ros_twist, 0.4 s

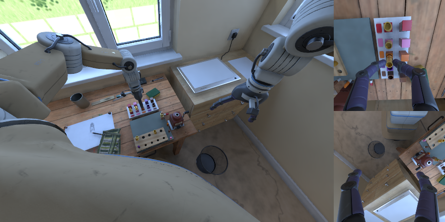R 390 -123 298, 0 0 -100, 0 100 0, 126, tips 0 -74 146, 0 74 147. L 418 345 85, 0 0 -100, 73 68 0, 12, tips 0 15 146, 0 -14 147. Base. Camera 83 28 674, 50 20 -84, 37 -93 0

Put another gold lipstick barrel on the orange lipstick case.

right_twist: {linear: {x: 0.000, y: 0.000, z: 0.000}, angular: {x: 0.00, y: 0.00, z: 0.00}}
right_gripper: {position: 0.126}
right_thumb: {thumb_x: 0.000, thumb_y: 0.000, thumb_z: 0.000}
right_index: {index_x: 0.000, index_y: 0.000, index_z: 0.000}
left_twist: {linear: {x: 0.000, y: 0.003, z: -0.011}, angular: {x: 0.00, y: 0.00, z: 0.00}}
left_gripper: {position: 0.000}
left_thumb: {thumb_x: 0.000, thumb_y: 0.000, thumb_z: 0.000}
left_index: {index_x: 0.000, index_y: 0.000, index_z: 0.000}
cmd_vel: {linear: {x: 0.000, y: 0.000}, angular: {z: 0.000}}
